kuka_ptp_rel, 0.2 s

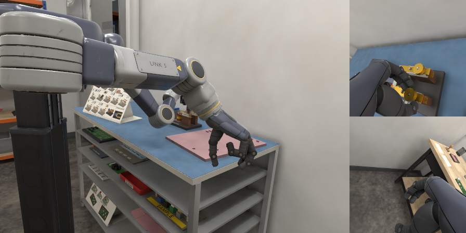R joints 65 97 -94 113 64 -60 58, 493 -241 175, 1 0 -100, 100 0 1, 49, tips 15 14 125, 24 79 126, 6 78 125, -10 40 66, -21 40 60. L joints 12 46 43 87 -48 -83 21, 418 584 113, 0 2 -100, -7 -100 -2, 28, tips 15 -25 124, 24 -68 125, 7 -67 125, -9 -40 66, -21 -40 59. Torso joints 619. Base. Camera 366 -797 428, -2 97 -25, 100 3 4

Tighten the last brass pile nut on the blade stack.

R: PTP_REL {A1 0.05, A2 0.00, A3 0.01, A4 0.03, A5 0.00, A6 0.01, A7 -0.01}
R: GRIP(49.2)
L: PTP_REL {A1 0.63, A2 -0.91, A3 0.22, A4 1.76, A5 4.13, A6 0.51, A7 -6.00}
L: GRIP(21.3)
L: SET_thumb({thumb_x 0.1, thumb_y -2.7, thumb_z 0.0})
L: SET_index({index_x 0.0, index_y 2.4, index_z 0.0})
L: SET_middle({middle_x 0.0, middle_y 1.8, middle_z 0.2})
